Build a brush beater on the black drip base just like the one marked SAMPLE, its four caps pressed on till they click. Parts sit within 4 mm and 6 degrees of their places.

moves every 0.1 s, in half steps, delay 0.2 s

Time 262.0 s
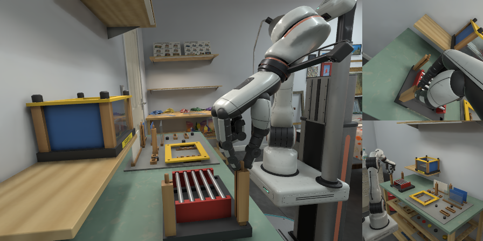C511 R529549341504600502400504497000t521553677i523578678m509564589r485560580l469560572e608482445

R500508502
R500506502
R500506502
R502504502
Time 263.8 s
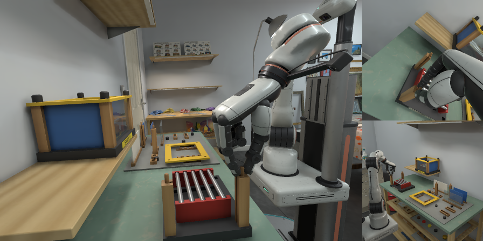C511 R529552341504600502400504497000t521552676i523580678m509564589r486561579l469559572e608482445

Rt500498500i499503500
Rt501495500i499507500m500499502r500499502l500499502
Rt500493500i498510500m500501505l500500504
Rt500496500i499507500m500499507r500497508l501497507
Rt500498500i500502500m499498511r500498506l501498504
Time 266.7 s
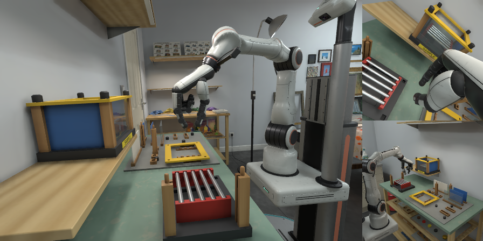C511 R504537403503600501400503493009t521544676i522589678m509562606r486557594l470555585e625480469

R461496589502496502500
R459498589
R457498589500498502500
R454498588500496502500
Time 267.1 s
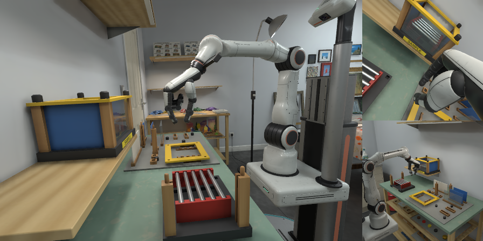C511 R495536423503600501401503490009t521544676i522589678m509562606r486557594l470555585e626480467

R452498588502496502500
R452500588502496500500
R452500588502494500500
R452502584502494502500
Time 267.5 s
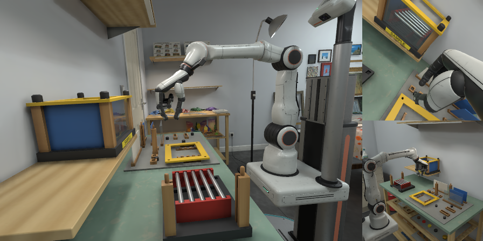C511 R484536442503600501401503486009t521544676i522589678m509562606r486557594l470555585e619479465

R450504584500496502500
R448504584500496502500
R448502584500494502500
R448500582502494502500
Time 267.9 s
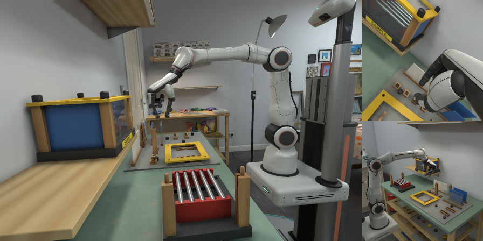C511 R473537460503600501402503481009t521544676i522589678m509562606r486557594l470555585e607480466

R448502582502496502500
R446504580500496502500
R444504580500496502500
R444506578500496500500
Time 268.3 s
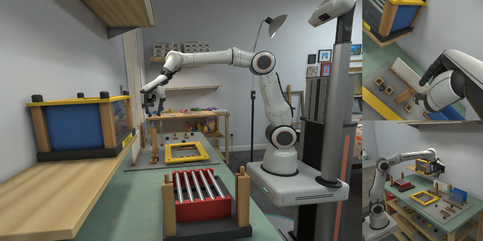C511 R461538478502600501403503477009t521544676i522589678m509562606r486557594l470555585e591484472

R444506576
R443510574
R454520560502500502500
R465530543
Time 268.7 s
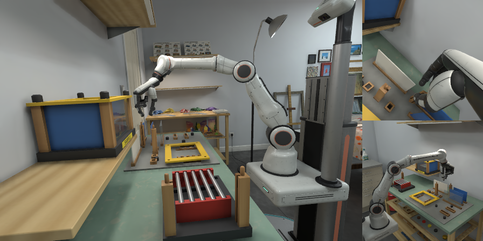C511 R449539495503600501403503475009t521544676i522589678m509562606r486557594l470555585e574493481

R474528528
R483522519
R493510509
R498500502
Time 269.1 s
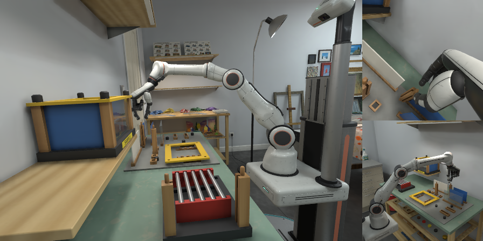C511 R442546502503600502403504475009t521544676i522589678m509562606r486557594l470555585e566499485

R502496500500500502500
hold
hold
R502498498
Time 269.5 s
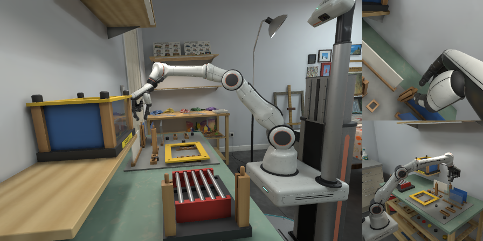C511 R442546503502600502403503475009t521544676i522589678m509562606r486557594l470555585e567499485

hold
hold
R504498498
R504498496
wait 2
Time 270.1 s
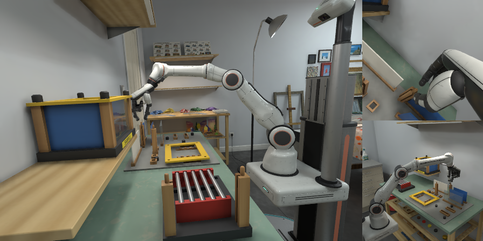C511 R442546502502600502403503475009t521544676i522589678m509562606r486557594l470555585e567499485

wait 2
R500500500
R498504500
R498508500
R500508500
R500508500
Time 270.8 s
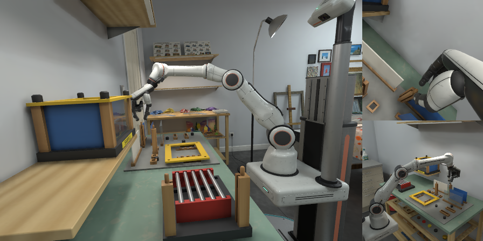C511 R441547502502600502403503475009t521544676i522589678m509562606r486557594l470555585e566499485

R500510500
R502510500
R502510500
R502508500
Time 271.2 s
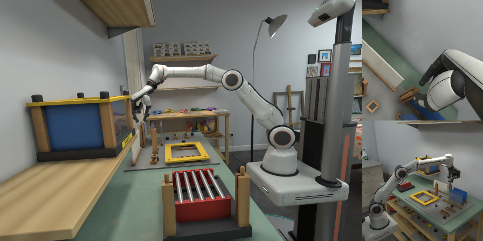C511 R441550503502600502403503475009t521544676i522589678m509562606r486557594l470555585e566499485

R502508500
R502506500
hold
R502500498
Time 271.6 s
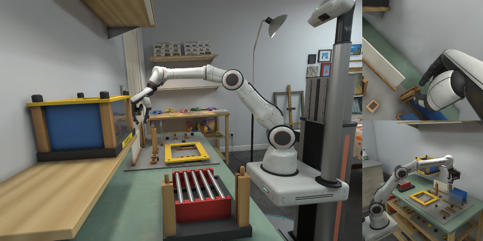C511 R441552503502600502403503475009t521544676i522589678m509562606r486557594l470555585e567499485

hold
hold
hold
Rt500503500i500495500
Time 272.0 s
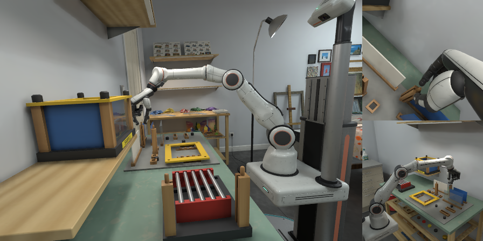C511 R441552502502600502403503475009t521544676i522589678m509562606r486557594l470555585e567499485

Rt500504500i500494500
Rt500504500i501494500
Rt500504500i501494500
Rt500504500i501494500
R502498500t500504500i501494500
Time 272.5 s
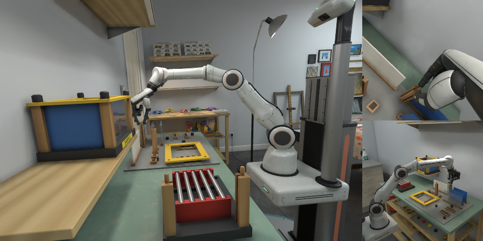C511 R441552502502600502403503475001t521549676i523581679m509562606r486557594l470555585e567499485

Rt500499500
Rt500504499i500494498m500500499r500501499l500500499
Rt501510497i501490496m500499495r500500496l501500496
Rt501514495i502489495r500500496l501501496
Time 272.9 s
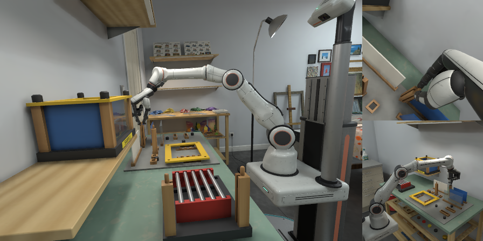C511 R441552502502600502403503475000t521549677i523577679m509562605r486557594l470555585e567499485

Rt501513496m500500495r500500496l501501496
Rt501513497i502487496m500500495r500500496l501501496
Rt501512497r500500496
Rm500500496r500501496l500501497
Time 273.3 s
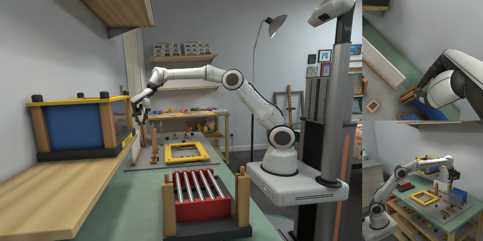C511 R441552502502600502403503475000t521552676i523577678m509561599r486557588l470557579e567499485

Rm500500496r500501496l500501497
hold
R502496500m500500496r499501496l500501497
R502494500
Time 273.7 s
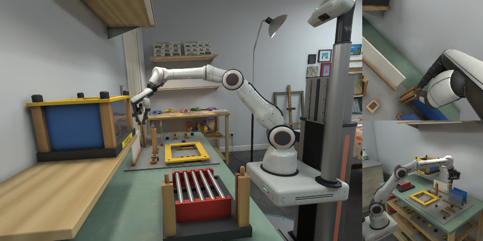C511 R441552502502600502403503475000t521552676i523577679m509561594r486558583l470558575e567499485

R502490500m500501497r500502498l500501498
R502488500
R504486500m500502498r500502499
R504484500
